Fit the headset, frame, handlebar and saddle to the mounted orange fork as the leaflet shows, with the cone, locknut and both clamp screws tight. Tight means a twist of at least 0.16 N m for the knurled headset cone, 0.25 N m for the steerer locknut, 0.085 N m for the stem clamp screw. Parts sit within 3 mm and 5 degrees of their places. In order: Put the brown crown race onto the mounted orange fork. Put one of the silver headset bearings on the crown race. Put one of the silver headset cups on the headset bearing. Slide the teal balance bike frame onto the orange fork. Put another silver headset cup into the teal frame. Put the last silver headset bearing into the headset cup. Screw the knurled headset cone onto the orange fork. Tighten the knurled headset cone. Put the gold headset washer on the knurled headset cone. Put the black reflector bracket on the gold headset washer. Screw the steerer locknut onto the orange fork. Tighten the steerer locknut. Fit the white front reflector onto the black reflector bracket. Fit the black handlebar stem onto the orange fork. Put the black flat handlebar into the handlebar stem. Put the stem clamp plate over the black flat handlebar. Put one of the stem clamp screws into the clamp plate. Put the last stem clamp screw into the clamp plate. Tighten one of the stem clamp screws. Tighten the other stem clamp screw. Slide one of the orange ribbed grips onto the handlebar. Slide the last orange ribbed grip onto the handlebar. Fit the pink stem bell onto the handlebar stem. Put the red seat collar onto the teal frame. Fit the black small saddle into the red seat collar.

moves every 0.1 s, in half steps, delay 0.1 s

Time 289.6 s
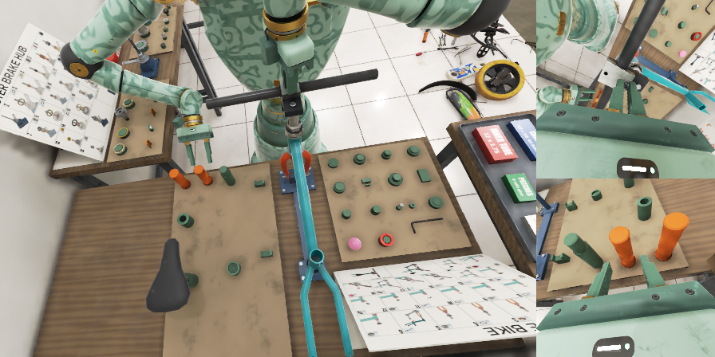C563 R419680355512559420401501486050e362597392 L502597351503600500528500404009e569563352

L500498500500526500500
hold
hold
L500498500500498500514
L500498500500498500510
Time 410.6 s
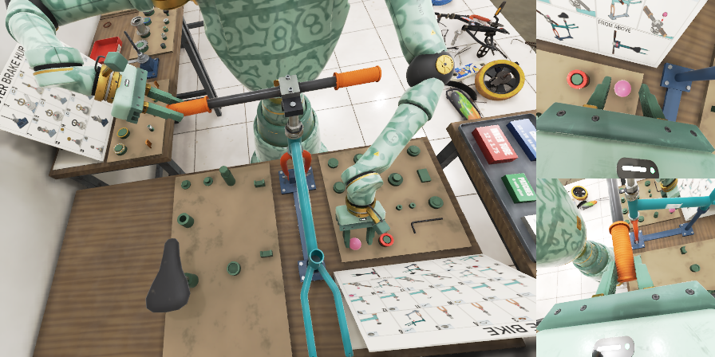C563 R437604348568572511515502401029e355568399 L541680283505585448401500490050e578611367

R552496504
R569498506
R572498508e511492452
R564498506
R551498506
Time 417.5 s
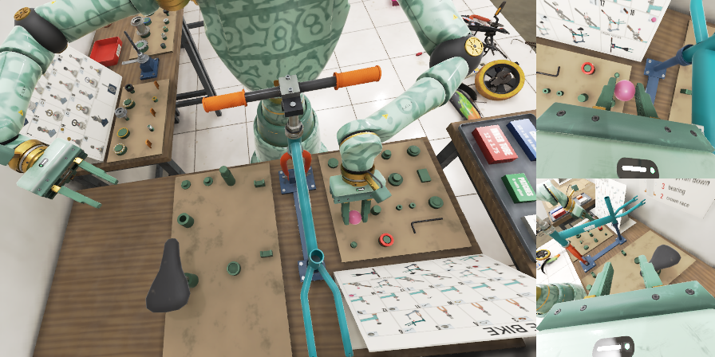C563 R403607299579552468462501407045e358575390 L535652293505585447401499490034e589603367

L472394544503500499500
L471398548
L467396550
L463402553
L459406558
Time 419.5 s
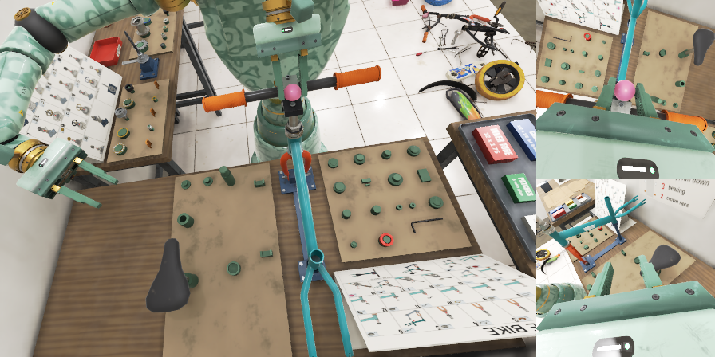C563 R403607300579552468462501407045e358575390 L501593340505586448401500490034e568548354

hold
hold
L499514502
L498526504
L499528502
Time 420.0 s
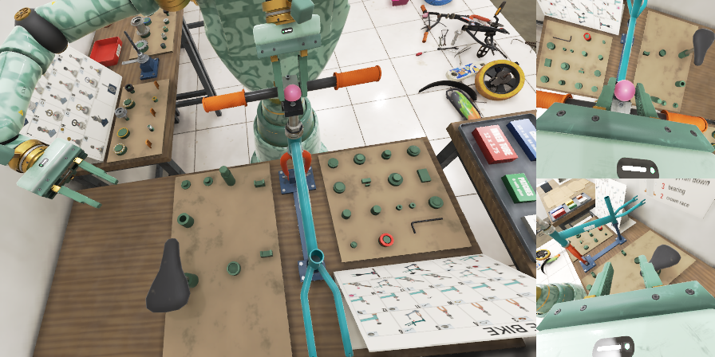C563 R403607299579552468462501407045e358575390 L501594339505586449401500490034e568549354

L499520502
L499510502
hold
L499502502500500500500
hold
L499504502
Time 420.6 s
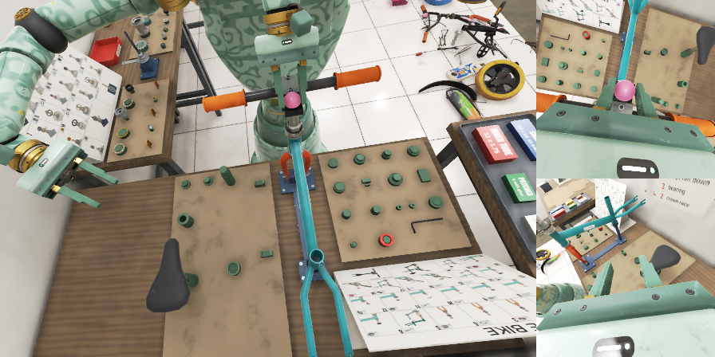C563 R403607299579552468462501407045e358575390 L501598339505585448401500489034e568551353

L499512502
L501518503
L498518504
hold
L498512504
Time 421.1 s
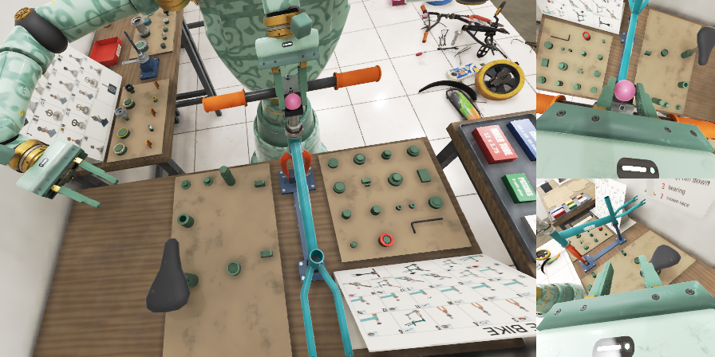C563 R403607300579552468462501407045e358575390 L501599339506585447401500489034e568552353

hold
L498510504
L498504504
L498496504
R499498502
hold
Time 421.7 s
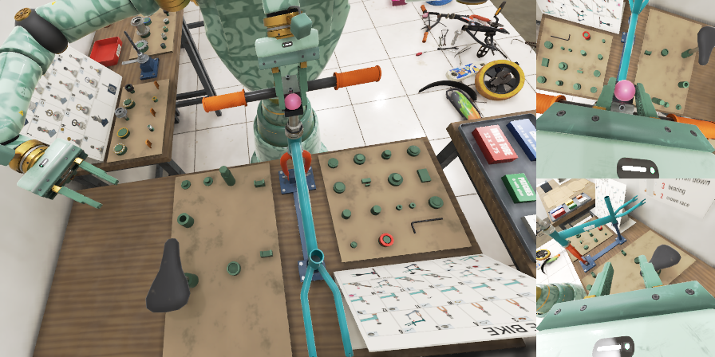C563 R403607299579552468462501407045e358575390 L501599339506585448401500489034e568551353

hold
hold
L498494504499500502516
hold
L498496504
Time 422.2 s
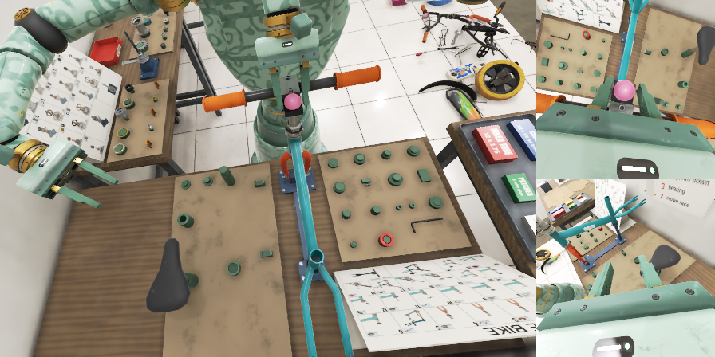C563 R403607299579552468462501407045e357575390 L501599340505585448401500489050e568551353

hold
hold
hold
hold
L500470500
L505444494500502500500e508468511
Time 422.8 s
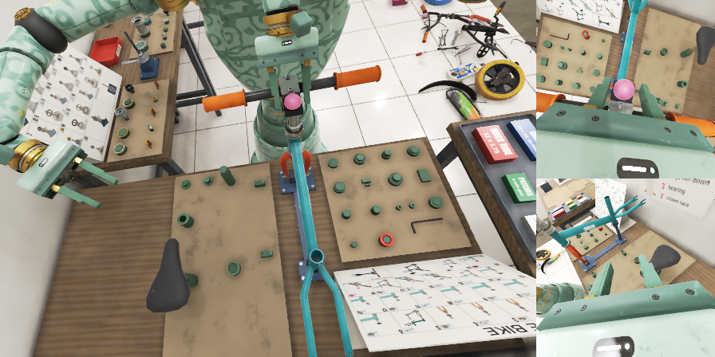C563 R403607300579552468462501407045e357575390 L501599340505585448401499489050e568551353

L520440470500504500500e528490510
L537456442497506501500e550520508
L547476423497508501500e552548504
L550496420496510500500
L550512425496510500500
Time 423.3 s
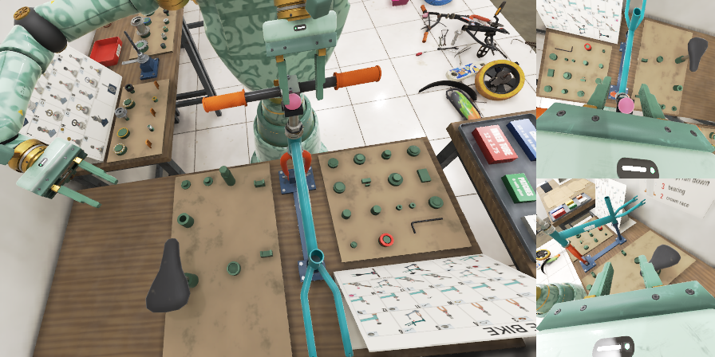C563 R403607300579552468462501407045e358575390 L507587329502585447400499494050e576552355

L552522430495508502500
L556542436495508502500
L561562439493510501500e542608524
L560576445493512501500
L557586455493512501500
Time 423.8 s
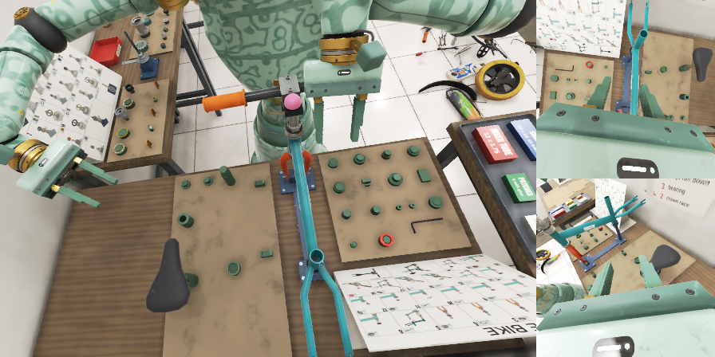C563 R403607300579552468462501407045e358575390 L521595311497583444400498503050e588574359

L555590463494510499500
L553592467494510499500
L551594468493510501500
L551596470493510501500
L551596472493510501500
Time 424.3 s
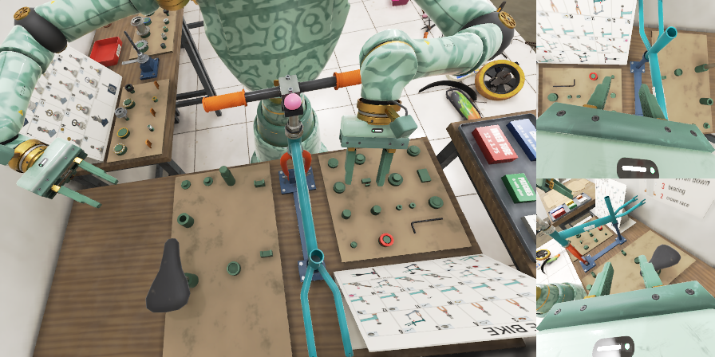C563 R403607300579552468462501407045e358575390 L535619300491580441401498513050e598596371

L550596474495512502500
L546596477494512503500
L546596477492510503500
L546594477493510501500
L543588477493510501500
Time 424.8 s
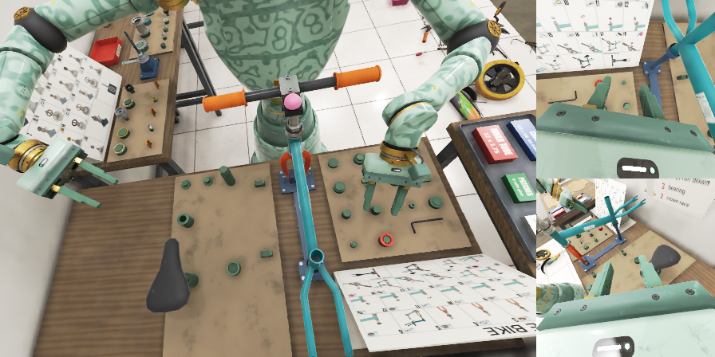C563 R403607300579552468462501407045e358575390 L548644293485577438402498522050e603607383

L538578479493508501500
L536574483495508502500
L534580482495508502500
L535588480495508502500
L525584486496506500500
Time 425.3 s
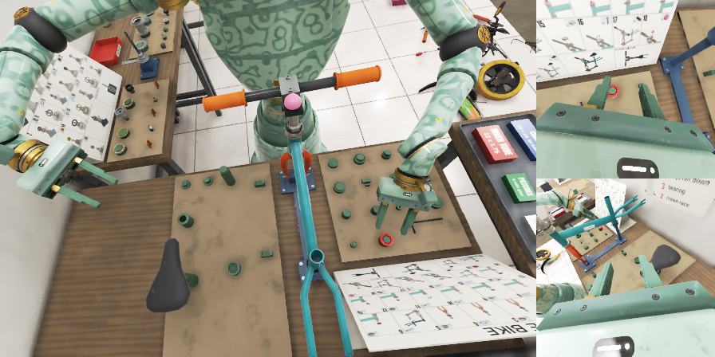C563 R403607300579552468462501407045e358575390 L559666288480574436405499530050e602612387

L513566493
L504538497497502501500
hold
L497500501
L497500501
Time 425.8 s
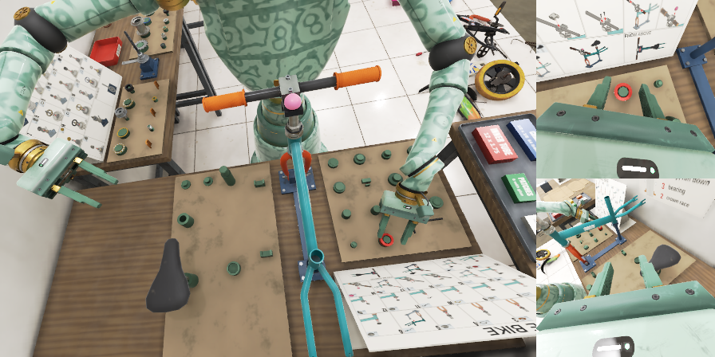C563 R403607300579552468462501407045e358575390 L563680286477573435406500533050e598616386

hold
hold
hold
L499522502
L499544502
L497548501
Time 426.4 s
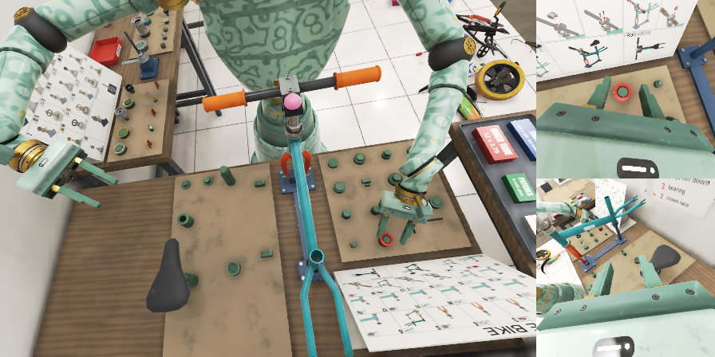C563 R403607300579552468462501407045e358575390 L563682286477573435406500533050e597617386

L500536500
L499520502
hold
hold
hold
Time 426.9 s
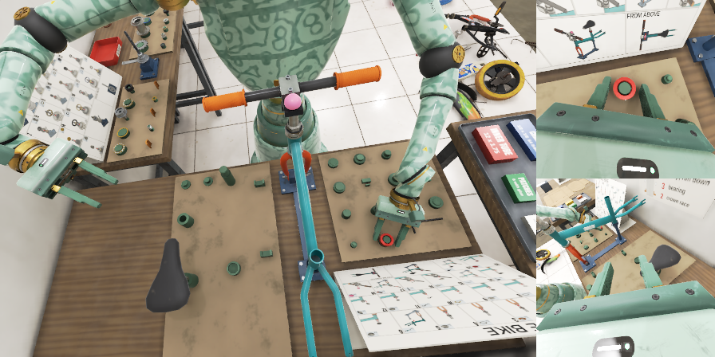C563 R403607300579552468462501407045e358575390 L563690286477573435406500533050e593619385

L500500500500500500460
L500500500500500500460
L500500500500500500460
L499498502500500500490
L499498502500500500490
L500498500500500500490
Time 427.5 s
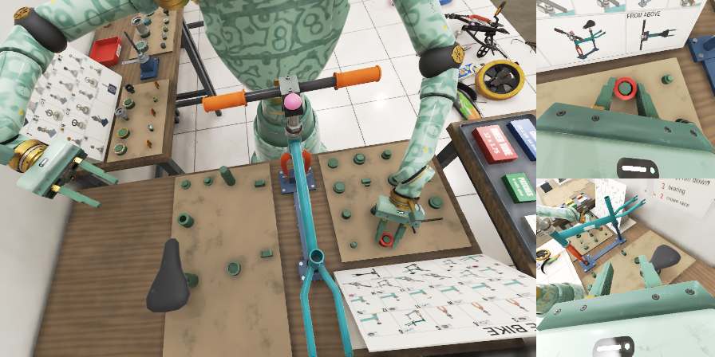C563 R403607300579552468462501407045e358575390 L563690286477573435406500533036e593619385

hold
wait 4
L499482502
L499464502
L502450501
L502448501
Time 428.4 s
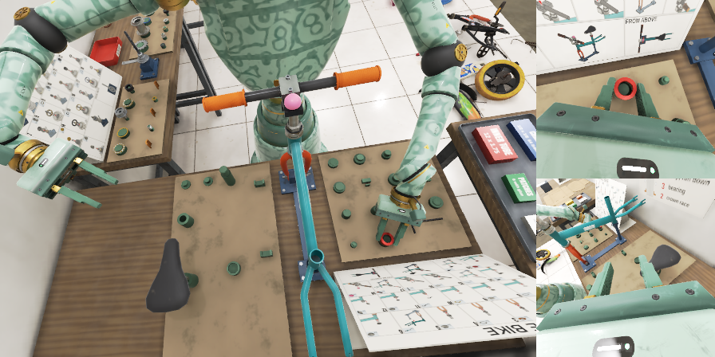C563 R403607299579552468462501407045e358575390 L563687286478573435406500533036e595619386

L500466500
hold
L500498500
hold
L497494501
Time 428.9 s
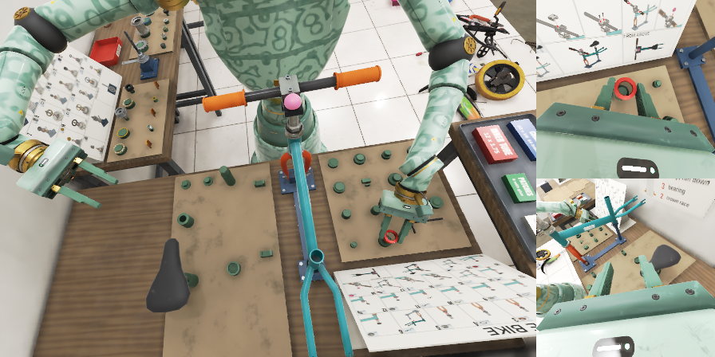C563 R403607299579552468462501407045e358575390 L563679286477573435406500533036e598616386

L486468497503500499500e507486490
L473440491505500498500
L463416485507500499500
L453404482507500499500
L450400483508500497500
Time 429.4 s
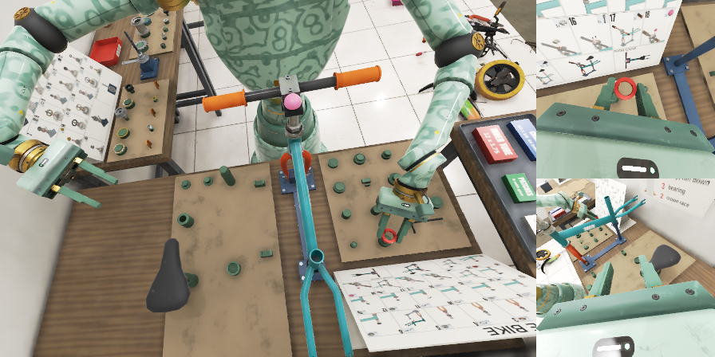C563 R403607299579552468462501407045e358575390 L557666284478575438405499533036e599613383

L448400482508500497500
L448402482508500497500
L447404481508500497500
L444406478508500497500
L440408476508500497500
